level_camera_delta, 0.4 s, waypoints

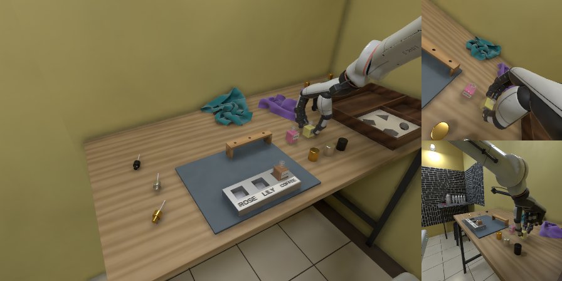R 331 465 731, 0 100 0, -47 0 88, 35, tips 21 37 176, 34 93 178, 9 93 178, -15 61 80, -31 60 72. Camera 513, -2 58 82, 100 3 0

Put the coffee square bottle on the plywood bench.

R500499500500501500517t500493500i500510500m500510500r501497511l500496509
